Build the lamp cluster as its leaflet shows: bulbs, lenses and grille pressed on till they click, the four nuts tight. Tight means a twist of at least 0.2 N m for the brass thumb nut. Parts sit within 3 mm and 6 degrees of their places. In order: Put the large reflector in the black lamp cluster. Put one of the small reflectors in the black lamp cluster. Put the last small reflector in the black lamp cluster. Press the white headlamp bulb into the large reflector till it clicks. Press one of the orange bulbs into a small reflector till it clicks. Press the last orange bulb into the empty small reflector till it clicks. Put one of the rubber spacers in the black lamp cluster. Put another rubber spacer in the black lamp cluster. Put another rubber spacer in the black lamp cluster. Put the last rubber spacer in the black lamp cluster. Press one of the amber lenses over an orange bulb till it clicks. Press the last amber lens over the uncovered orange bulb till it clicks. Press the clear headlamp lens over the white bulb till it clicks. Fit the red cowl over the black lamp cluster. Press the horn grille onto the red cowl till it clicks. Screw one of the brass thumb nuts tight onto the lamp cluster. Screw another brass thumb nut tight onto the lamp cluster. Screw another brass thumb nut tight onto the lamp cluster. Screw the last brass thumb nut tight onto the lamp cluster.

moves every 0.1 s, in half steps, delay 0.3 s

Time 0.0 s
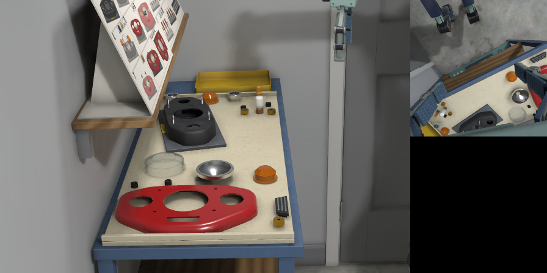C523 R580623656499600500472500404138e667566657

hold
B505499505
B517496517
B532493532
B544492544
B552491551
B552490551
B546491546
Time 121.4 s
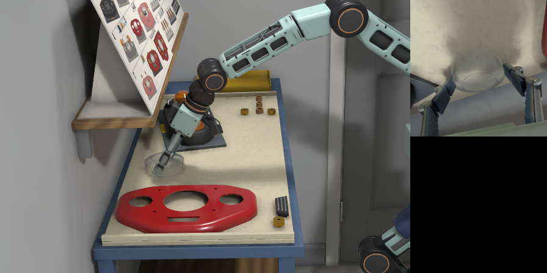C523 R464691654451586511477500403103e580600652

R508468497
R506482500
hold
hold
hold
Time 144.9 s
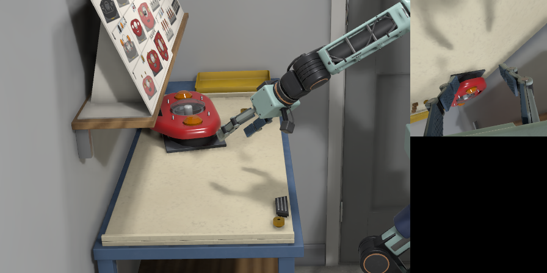C523 R514668639439568541430479432089e635583616

R556506405509480495500
R557504408509480497500
R560502410511482496500
R560504410512482498500
R548514424510484499500
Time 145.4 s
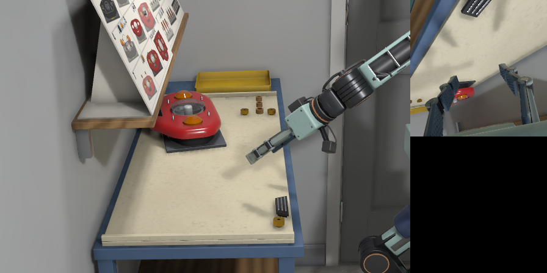C523 R530671614435567536443489419089e650585612

R532526445508486497500
R509538471
R490548495502496499500
R485538505
hold
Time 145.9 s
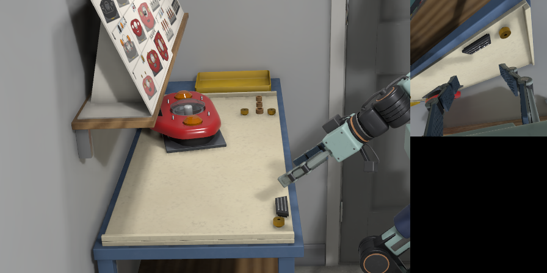C523 R543674592431565532457498410089e660589608

hold
hold
hold
R493516504
R486532507
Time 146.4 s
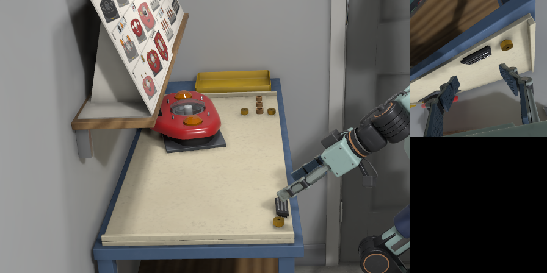C523 R542680592430564532458499409089e658593604

R482538508
R484536508
R487530506
R493522504
R496510501
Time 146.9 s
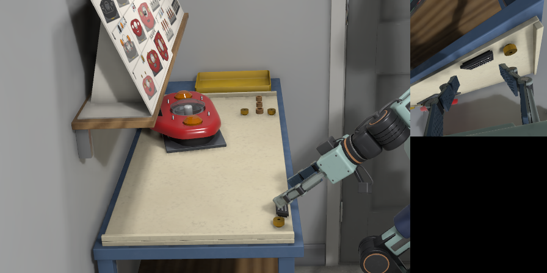C523 R539686593430564532458500409089e656596601

hold
hold
R500498500500498500478
hold
hold
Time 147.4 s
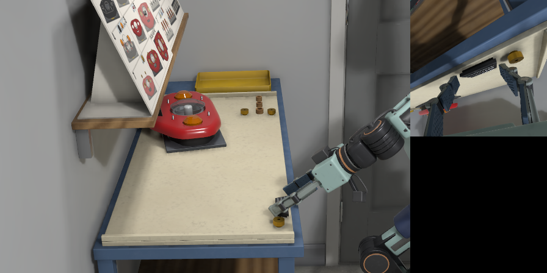C523 R537691594430564532458499409089e655599598

hold
hold
hold
R502498499
R506488498
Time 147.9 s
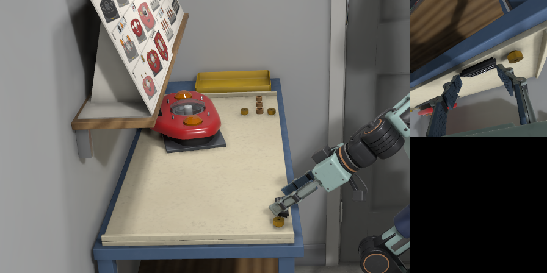C523 R537690594430564531459499409078e655598599

R509478497
R508482497
hold
hold
hold
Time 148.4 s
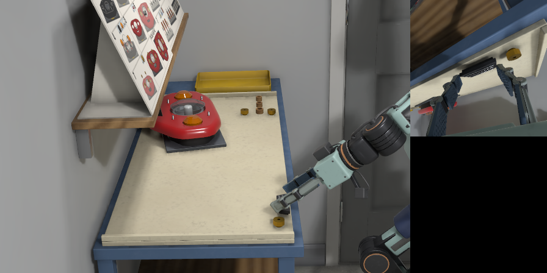C523 R538689594430564531459499409078e656597600

hold
hold
R501500497
hold
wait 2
R493484517499500498500
